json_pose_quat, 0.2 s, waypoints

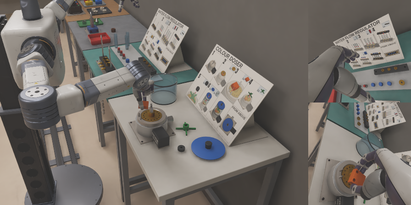R 440 -300 169, 12 3 -99, 23 97 6, 31, tips 15 22 124, 23 68 125, 6 68 125, -10 42 56, -22 42 51. L 478 277 384, 0 0 -100, -86 -52 0, 96, tips 15 12 123, 21 -106 124, 4 -106 125, -13 -107 122, -28 -104 102. Base. Camera 289 -1259 809, 17 82 -55, 98 -21 0
{"right": {"position": [0.440, -0.300, 0.169], "rotation": [0.059, 0.116, 0.991, 0.024], "gripper": 0.031, "thumb": [0.015, 0.022, 0.124], "index": [0.023, 0.068, 0.125], "middle": [0.006, 0.068, 0.125], "ring": [-0.010, 0.042, 0.056], "little": [-0.022, 0.042, 0.051]}, "left": {"position": [0.478, 0.277, 0.384], "rotation": [0.000, 0.871, -0.491, -0.001], "gripper": 0.096, "thumb": [0.015, 0.012, 0.123], "index": [0.021, -0.106, 0.124], "middle": [0.004, -0.106, 0.125], "ring": [-0.013, -0.107, 0.122], "little": [-0.028, -0.104, 0.102]}, "base": [0.000, 0.000, 0.000]}

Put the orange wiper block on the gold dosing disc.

{"right": {"position": [0.440, -0.280, 0.165], "rotation": [0.078, -0.022, 0.997, 0.020], "gripper": 0.017, "thumb": [0.016, 0.035, 0.121], "index": [0.023, 0.062, 0.123], "middle": [0.006, 0.062, 0.123], "ring": [-0.010, 0.041, 0.056], "little": [-0.021, 0.041, 0.052]}, "left": {"rotation": [-0.002, 0.868, -0.497, -0.002]}, "base": [0.000, 0.001, 0.001]}
